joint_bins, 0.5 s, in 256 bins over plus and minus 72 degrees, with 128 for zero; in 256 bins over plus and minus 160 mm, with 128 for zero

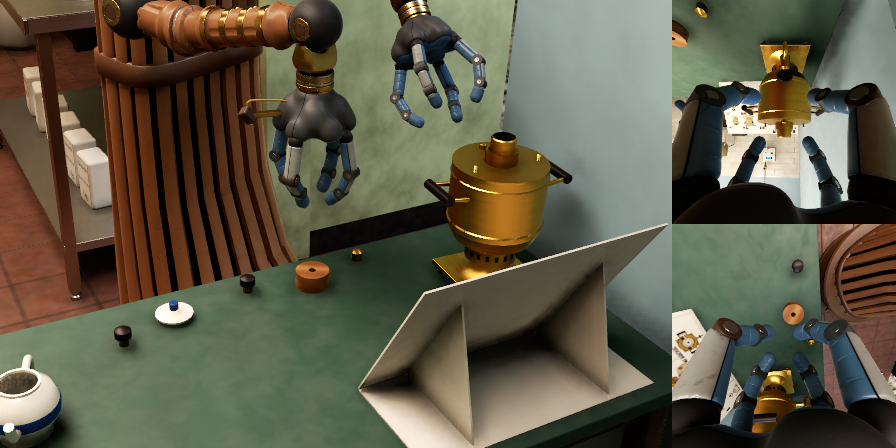R joints -42 -7 39 109 4 -103 -98, 494 -249 204, 0 0 -100, -21 98 0, 45, tips 0 -32 179, 32 0 179, 0 32 178, -33 0 178. L joints 4 -25 -13 121 13 -52 -69, 527 80 269, 66 -32 -68, -14 84 -53, 95, tips 0 57 179, 57 0 178, 0 -57 179, -57 0 179. Torso joints 622. Base. Camera 1418 -1289 908, -56 67 -48, 76 65 3

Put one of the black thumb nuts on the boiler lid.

128 111 127 128 138 142 134 59 128 128 128 128 128 128 128 128 128 128 128 128 128 128 128 128 128 128 128 124 128 128 128 128 128 128 128 128 128 128 128 128 128 128 128 128
